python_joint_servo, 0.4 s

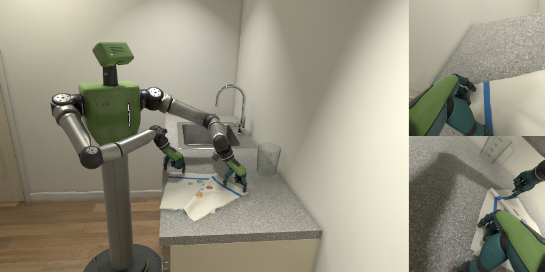R joints 65 -6 -91 105 38 -79 60, 320 226 17, -5 -5 -100, 63 77 -7, 54, tips 15 -1 124, 15 94 125, 6 44 74, -10 40 66, -22 39 60. L joints 53 55 -55 91 40 -80 66, 606 399 18, -7 -4 -100, -81 -58 8, 55, tips 15 1 125, 15 -94 125, 6 -44 74, -10 -40 66, -22 -39 59. Camera 1493 -336 701, -79 50 -36, 52 86 4
right.servo_j([1.143, -0.096, -1.595, 1.826, 0.670, -1.381, 1.039])
right.gripper.move(0.054)
right.move_thumb(0.015, -0.001, 0.124)
right.move_index(0.015, 0.094, 0.125)
right.move_middle(0.006, 0.044, 0.074)
right.move_ring(-0.010, 0.040, 0.066)
right.move_little(-0.022, 0.039, 0.060)
left.servo_j([0.923, 0.957, -0.964, 1.583, 0.695, -1.390, 1.155])
left.gripper.move(0.055)
left.move_thumb(0.015, 0.001, 0.125)
left.move_index(0.015, -0.094, 0.125)
left.move_middle(0.006, -0.044, 0.074)
left.move_ring(-0.010, -0.040, 0.066)
left.move_little(-0.022, -0.039, 0.059)

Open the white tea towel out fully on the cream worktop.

right.servo_j([1.140, -0.099, -1.599, 1.812, 0.680, -1.381, 1.033])
right.gripper.move(0.055)
right.move_thumb(0.015, -0.001, 0.125)
right.move_little(-0.021, 0.039, 0.060)
left.servo_j([0.947, 0.978, -0.972, 1.482, 0.738, -1.316, 1.071])
left.move_middle(0.006, -0.044, 0.075)
